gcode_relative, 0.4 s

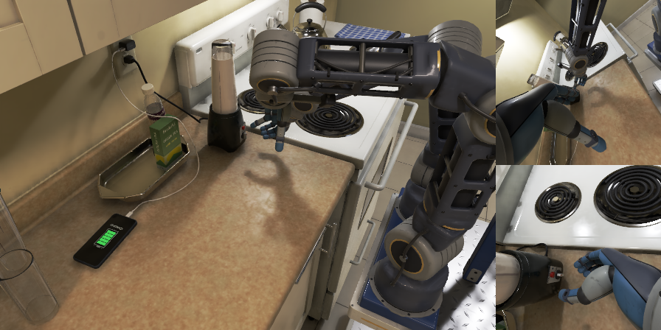R 692 -62 81, 80 31 -51, -13 -74 -66, 46, tips 13 10 105, 18 69 105, 3 68 105, -10 69 103. L 517 189 271, 0 0 -100, -43 90 0, 81, tips 13 10 103, 18 -89 104, 3 -89 105, -11 -90 102. Camera 263 760 686, 39 -68 -63, -87 -49 -1

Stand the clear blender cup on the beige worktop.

T1 G91 G1 X1.3 Y4.6 Z7.5 A0.3 B-1.4 C1.4 S45.7
T2 G91 G1 X-0.1 Y0.3 Z0.0
